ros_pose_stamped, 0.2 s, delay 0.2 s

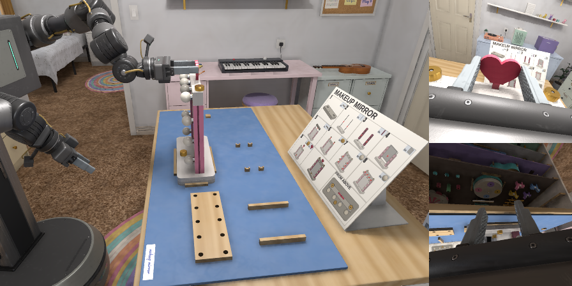R 448 -166 887, 43 40 -81, -67 74 1, 44. L 765 14 1158, 98 21 1, 21 -98 0, 61. Base. Camera 911 -888 1386, -8 87 -48, 100 9 0
right_pose: {position: {x: 0.4478, y: -0.1664, z: 0.8873}, orientation: {x: -0.341, y: 0.887, z: 0.116, w: 0.289}}
right_gripper: {position: 0.0444}
left_pose: {position: {x: 0.7653, y: 0.0137, z: 1.1584}, orientation: {x: -0.701, y: -0.072, z: -0.705, w: 0.074}}
left_gripper: {position: 0.0609}
base: {forward: 0.0000, left: 0.0000, turn_left: 0.000}

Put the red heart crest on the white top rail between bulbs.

right_pose: {position: {x: 0.4477, y: -0.1663, z: 0.8873}, orientation: {x: -0.341, y: 0.887, z: 0.116, w: 0.289}}
left_pose: {position: {x: 0.7669, y: 0.0141, z: 1.1473}, orientation: {x: -0.701, y: -0.072, z: -0.705, w: 0.075}}
left_gripper: {position: 0.0513}
